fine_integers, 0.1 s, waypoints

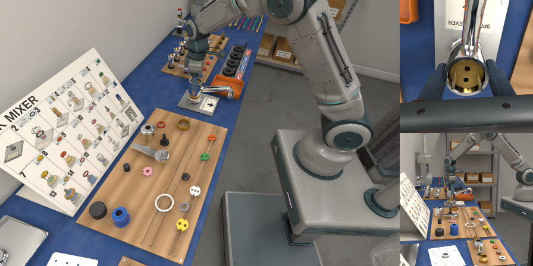R 475 -322 89, -3 1 -100, 12 99 1, 53. Camera 499 431 641, -6 -66 -75, -100 -1 9
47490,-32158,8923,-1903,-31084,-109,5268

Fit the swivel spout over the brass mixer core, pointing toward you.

47400,-32160,7211,-1945,-31125,-142,4487
